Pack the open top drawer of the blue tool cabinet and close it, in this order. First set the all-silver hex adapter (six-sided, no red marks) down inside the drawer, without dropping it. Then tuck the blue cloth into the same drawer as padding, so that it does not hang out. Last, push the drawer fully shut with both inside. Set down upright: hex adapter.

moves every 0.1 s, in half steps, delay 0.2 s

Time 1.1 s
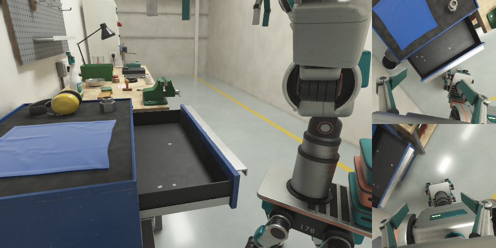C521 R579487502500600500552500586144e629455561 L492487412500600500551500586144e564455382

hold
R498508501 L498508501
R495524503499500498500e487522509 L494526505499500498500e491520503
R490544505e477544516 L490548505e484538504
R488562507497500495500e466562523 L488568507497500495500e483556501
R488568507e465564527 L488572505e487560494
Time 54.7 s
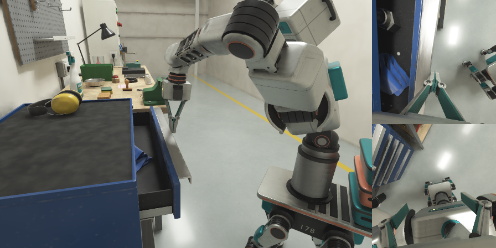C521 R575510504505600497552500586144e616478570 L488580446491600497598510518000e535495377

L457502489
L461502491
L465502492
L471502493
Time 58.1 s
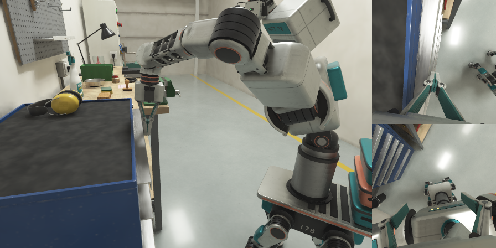C521 R575510504505600497552500586144e616478570 L466580441490599497598510518000e529498382

L485500495
L483500495
L479500494
L498502499500500500500
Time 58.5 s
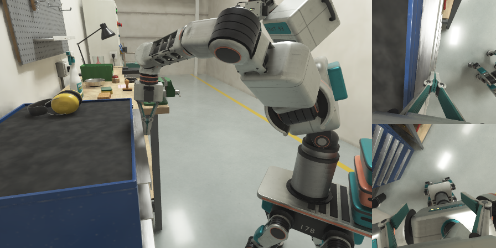C521 R575510505505600497552500586144e616478570 L466580441491600497598509519000e529498382

L498502499499500502500
hold
hold
hold
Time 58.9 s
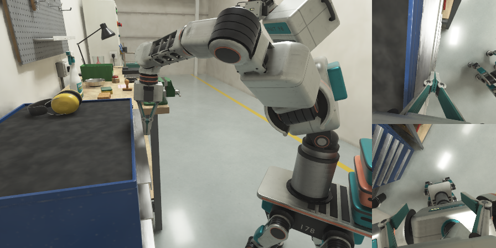C521 R574510504505600497552500586144e616478570 L466580441491600497598509519000e529498382

hold
L508496502499500502500
L519490506
L539478509
L553470511
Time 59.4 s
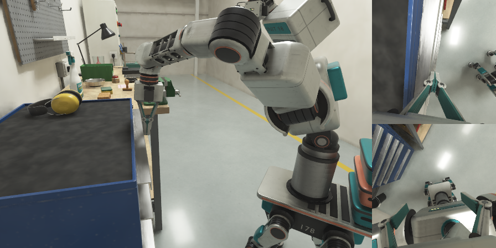C521 R574510504505600497552500586144e616478570 L467580441490599497598510519000e530498382

L561466514
L563468512
L557472513
L549476512
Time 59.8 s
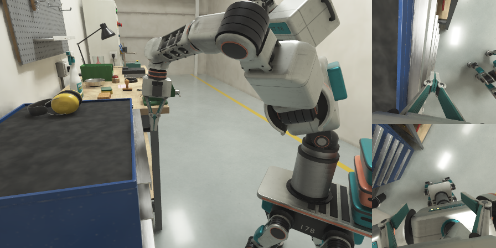C521 R575510504505600497552500586144e616478570 L475575443489599497598511519000e534494379

L538482511
L529488508
hold
L508496502
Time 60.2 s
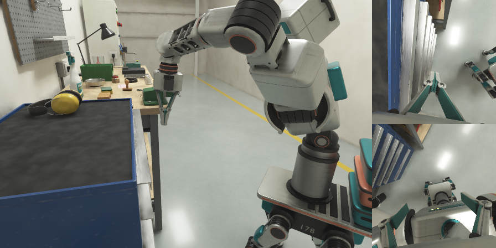C521 R575510504505600497552500586144e616478570 L484571445489599497598511519000e538492378

hold
hold
hold
L506490502500500500540
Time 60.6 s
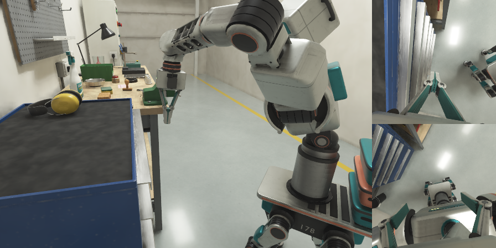C521 R574510504505600497552500586144e616478570 L485570445490599497598511519000e538492378

L513476504500500500540
L527456508500500500540
L536440511500500500540
L540430514501500498540
L542428514501500498540
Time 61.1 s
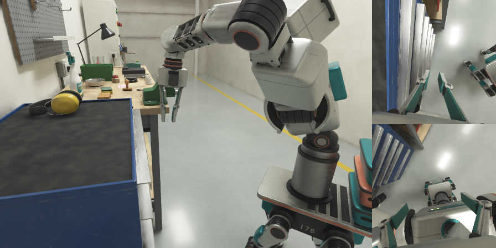C521 R574510504505600497552500586144e616478570 L488565446490599497598511519051e541489378

L542428512501500498540e530476503
L543430511500502500540e522486496
L539436509501500498532e510496495
L531448509
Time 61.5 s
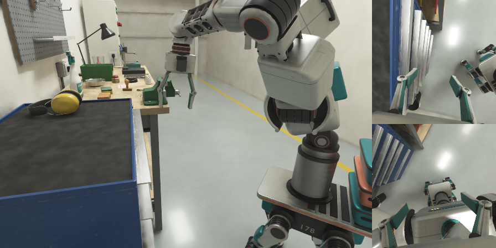C521 R574510505505600497552500586144e616478570 L495553448490599498598510519127e547485378

L521462508
L515472506
hold
L506492500
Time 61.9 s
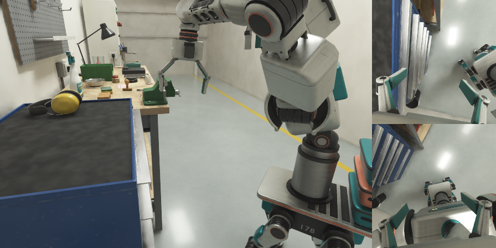C521 R574510505505600497552500586144e616478570 L500544449491600498598510519144e548484378

hold
hold
hold
hold
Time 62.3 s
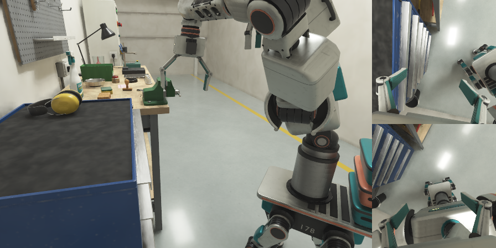C521 R574510504505600497552500586144e616478570 L501543449491600498598509519144e549483378

hold
hold
hold
hold
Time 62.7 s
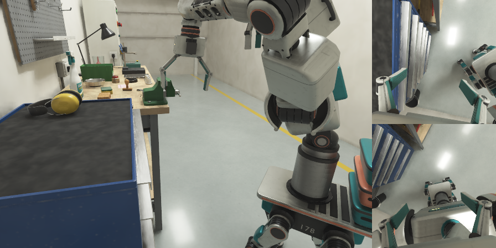C521 R574510504505600497552500586144e616478570 L501543449491600498598509519144e549483378

hold
hold
hold
hold
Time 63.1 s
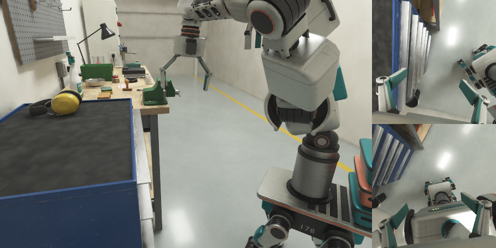C521 R574510504505600497552500586144e616478570 L501543449491600498598509519144e549483378

done
